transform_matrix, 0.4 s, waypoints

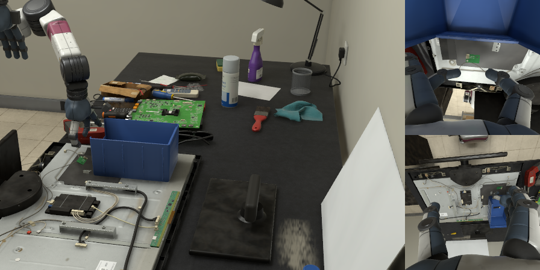R 491 -39 1207, 0 0 -100, 0 100 0, 126, tips 0 -75 145, 23 74 147, 0 74 147, -23 74 147. L 609 147 905, 0 6 -100, 0 -100 -6, 43, tips 0 33 134, 23 -100 132, 0 -28 130, -23 -102 129. Camera 1206 -1347 1669, -14 89 -43, 99 16 2
right matrix: -1.000 0.000 0.000 0.491 0.000 1.000 0.000 -0.039 0.000 0.000 -1.000 1.207; gripper: 0.126; thumb: 0.000 -0.075 0.145; index: 0.023 0.074 0.147; middle: 0.000 0.074 0.147; ring: -0.023 0.074 0.147
left matrix: 1.000 -0.005 -0.004 0.609 -0.004 -0.998 0.057 0.147 -0.005 -0.057 -0.998 0.905; gripper: 0.043; thumb: 0.000 0.033 0.134; index: 0.023 -0.100 0.132; middle: 0.000 -0.028 0.130; ring: -0.023 -0.102 0.129

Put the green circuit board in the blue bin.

right matrix: -1.000 0.000 0.000 0.490 0.000 1.000 0.000 -0.040 0.000 0.000 -1.000 1.207
left matrix: 1.000 -0.005 -0.002 0.609 -0.005 -0.999 0.053 0.144 -0.003 -0.053 -0.999 0.862; gripper: 0.044; thumb: 0.000 0.035 0.131; index: 0.023 -0.102 0.129; middle: 0.000 -0.031 0.131; ring: -0.023 -0.103 0.129
